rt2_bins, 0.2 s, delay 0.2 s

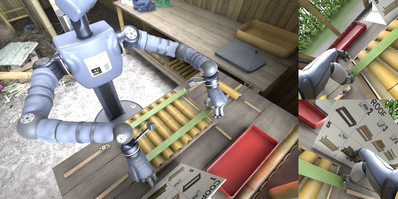R 678 -64 874, 0 0 -100, 100 -1 0, 55, tips 10 14 124, 24 84 125, 6 84 125, -10 40 66, -21 39 59. L 614 362 874, 0 0 -100, -99 13 0, 59, tips 10 -10 124, 24 -84 126, 6 -84 126, -10 -40 66, -21 -39 60. Base. Camera 840 -104 1552, -55 29 -79, 54 84 -7

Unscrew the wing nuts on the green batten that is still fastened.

0 122 116 128 128 128 119 99 129 126 128 128 128 128 128 128 128 128 128 128 128 128 128 128 128 128 128 128 127 92 129 128 128 128 128 128 128 128 128 128 128 128 128 128 128 128 128 128
